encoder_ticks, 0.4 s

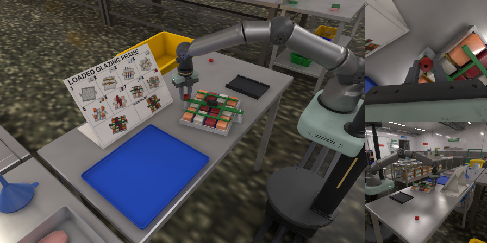R joints -42 58 -17 57 15 67 52, 606 385 65, 0 0 -100, -42 -91 0, 27. Torso joints 521. Base. Camera -4 1151 749, 48 -59 -65, -78 -63 -1
1573,2704,1860,2694,2222,2813,2635,27,521,0,0,2048

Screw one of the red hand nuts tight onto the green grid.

1529,2719,1759,2695,2314,2825,3141,24,521,0,0,2048
